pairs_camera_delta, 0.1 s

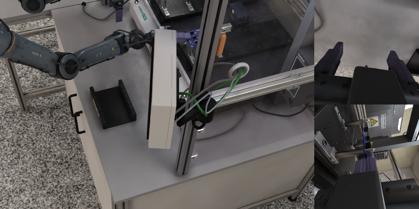R 125 -276 1774, 99 -5 10, 5 -60 -79, 3. L -185 -413 1915, -6 60 80, 35 76 -55, 94. Camera 1486, 6 -60 -80

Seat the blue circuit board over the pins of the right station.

R: position x=-1 y=+0 z=+1 rotation rx=-0.1 ry=-0.2 rz=-0.1 grip=+10 | L: position x=-1 y=+0 z=+0
